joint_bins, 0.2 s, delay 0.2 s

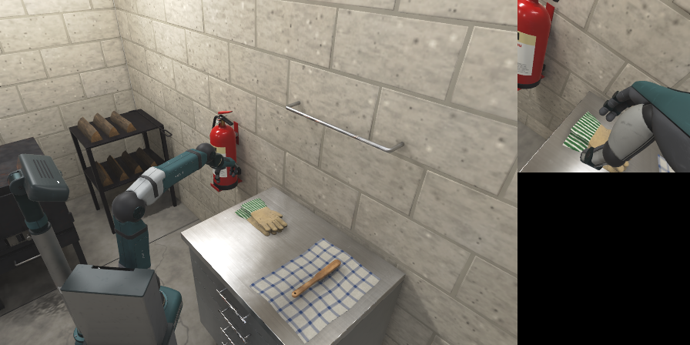R joints 28 -2 95 46 18, 524 -223 263, 18 12 -98, 73 -68 5, 58, tips 15 10 125, 21 83 125, 4 84 125. Torso joints 480. Camera -698 -482 1091, 84 8 -54, 9 -100 0

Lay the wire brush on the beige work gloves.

147 126 139 117 138 155 128 128 128 128 128 128 128 128 128 128
